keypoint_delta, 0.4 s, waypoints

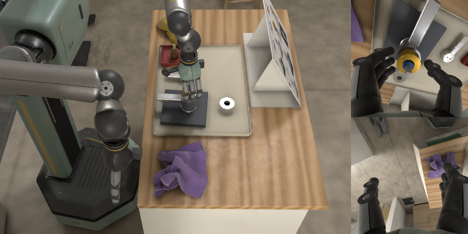R -157 987 557, 0 100 0, 21 0 98, 126, tips 0 -75 145, 23 74 147, 0 74 147, -23 74 147. L 23 1174 1013, 0 100 1, -26 -1 97, 60, tips 0 40 145, 23 -38 147, 0 -38 147, -23 -37 146. Base. Camera 1301, -2 80 60, 100 2 0

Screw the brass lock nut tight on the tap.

R500500500i500500500m500500500r500500500 L499500500472500455529500544t500488500i500513500m500512500r500512500 B500500500
